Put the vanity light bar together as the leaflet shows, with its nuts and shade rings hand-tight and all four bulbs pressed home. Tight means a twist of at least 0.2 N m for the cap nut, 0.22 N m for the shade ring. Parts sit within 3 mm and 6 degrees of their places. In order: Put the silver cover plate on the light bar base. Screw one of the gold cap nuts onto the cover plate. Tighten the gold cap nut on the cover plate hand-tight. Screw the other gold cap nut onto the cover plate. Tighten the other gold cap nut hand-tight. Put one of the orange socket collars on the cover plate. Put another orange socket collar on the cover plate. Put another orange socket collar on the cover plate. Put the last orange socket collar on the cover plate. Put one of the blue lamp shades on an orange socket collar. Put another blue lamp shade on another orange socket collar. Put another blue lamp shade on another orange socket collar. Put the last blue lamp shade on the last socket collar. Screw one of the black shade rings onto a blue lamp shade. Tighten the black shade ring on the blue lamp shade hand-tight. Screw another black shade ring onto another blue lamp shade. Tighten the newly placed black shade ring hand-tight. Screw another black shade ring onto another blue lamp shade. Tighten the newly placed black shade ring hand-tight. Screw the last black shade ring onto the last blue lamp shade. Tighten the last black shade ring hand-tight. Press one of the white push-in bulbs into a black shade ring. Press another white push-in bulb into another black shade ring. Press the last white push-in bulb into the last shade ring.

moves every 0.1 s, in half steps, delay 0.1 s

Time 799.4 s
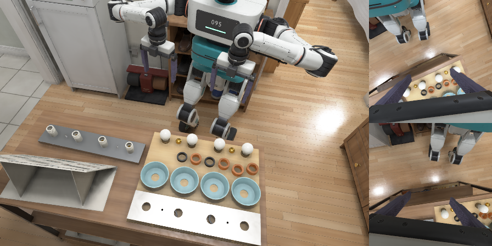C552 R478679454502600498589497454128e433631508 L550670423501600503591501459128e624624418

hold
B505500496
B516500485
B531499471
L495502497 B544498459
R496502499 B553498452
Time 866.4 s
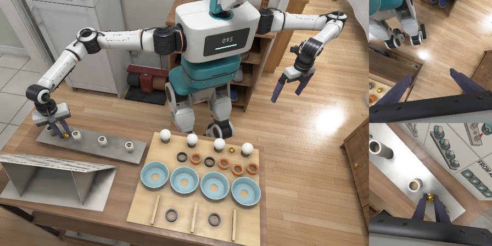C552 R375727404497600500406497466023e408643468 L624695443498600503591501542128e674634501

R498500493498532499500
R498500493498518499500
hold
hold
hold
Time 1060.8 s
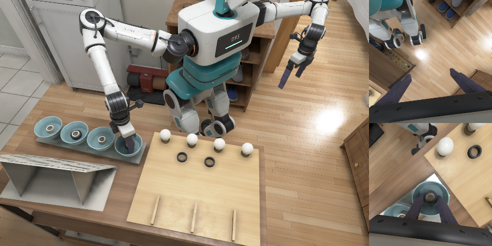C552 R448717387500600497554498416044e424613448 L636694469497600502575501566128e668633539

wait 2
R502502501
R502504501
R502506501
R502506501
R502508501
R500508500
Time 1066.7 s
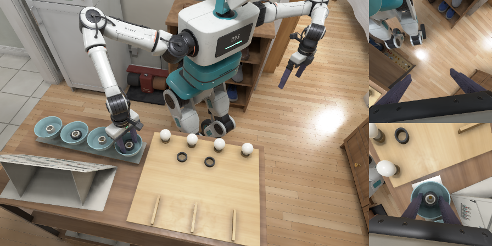C552 R450719388498600498453497412054e424612446 L636694469497600502575501566128e668633539

R500502500500398500500
R500500500500398500500
R500500500500396500500e497510503
R500500500500396500500
R500500500502398501500e496510501
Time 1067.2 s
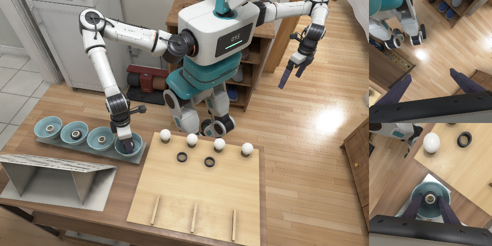C552 R448720387501600497549497413054e424614448 L636695469497600502575501566128e668634539

R500500500501398502500
R500500500500396500500e498508501
R502500501500402500460
R500500500500436500460
R500500500500470500460
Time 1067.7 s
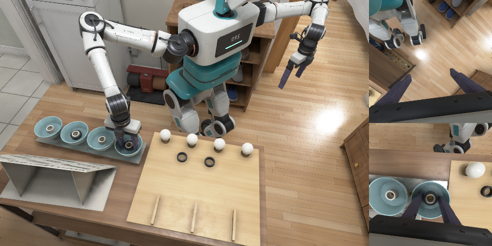C552 R447720386503600499599497487054e423616448 L636695469497600502575501566128e668634539

R500500500500490500500
R502500501500498500490
R502500501500500500490
R502500501500500500490
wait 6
R502500501500544500500e498506501
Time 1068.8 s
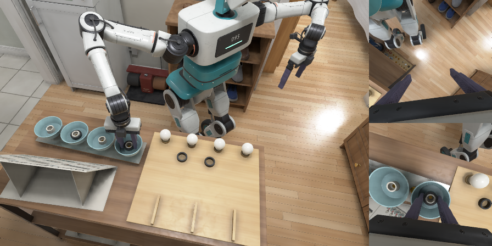C552 R447719385503600499600497495044e423616448 L636694469497600502575501566128e668634539

R502500501500588500500
R502500501500602500500
R502502501500604500500
R502502501500606500500e503494497
R502502501500606500500
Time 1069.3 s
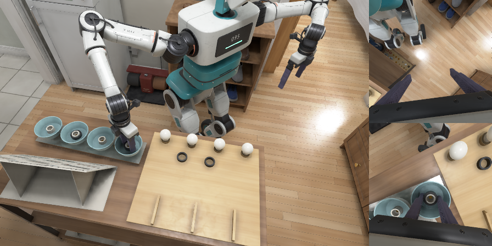C552 R448720387501600497557497418044e423614447 L636695469497600502575501566128e668634539

R502502501500606500500
R502502499500606500500e501494496
R502502499500604500500
R502502499498604499500
R502502499498606499500
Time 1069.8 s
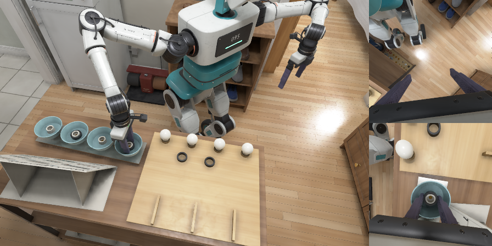C552 R449720388498600498462497408044e424612446 L636694469497600502575501566128e668633539

R503502497500606500500e503492495
R503502497498604499500
R503502497498604499500
R501502496498606499500
R501502496498606499500e503490495
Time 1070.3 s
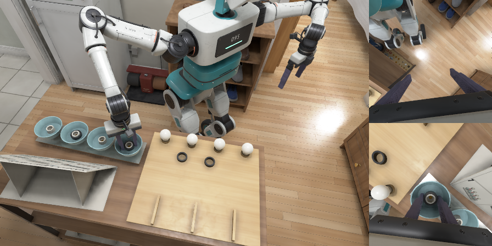C552 R451720387497600500404497472044e426609445 L636694469497600502575501566128e668634539

R501500496498604499500
R501500496498604499500
R501502496500606500500e506490493
R501502496500606500500
R501502498499604502500
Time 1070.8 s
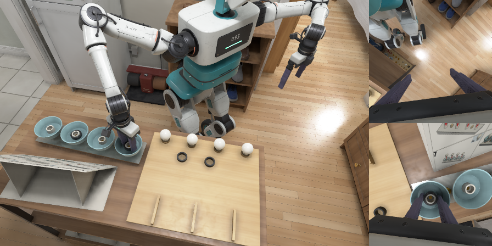C552 R451720385499600503425497566044e427606443 L636695469497600502575501566128e668633539

R501502498499604502500e509484490
R501502498500604500500
R501500498500604500500
R501500498500604500500
R501500498500598500515e511486490
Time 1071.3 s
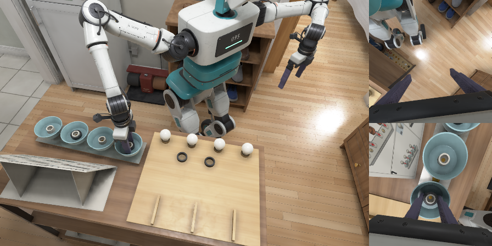C552 R450720384501600503524497597044e431600439 L636695469497600502575501566128e668633539

R501500498500566500510
R501500498500530500500
R501500498500510500500
hold
hold
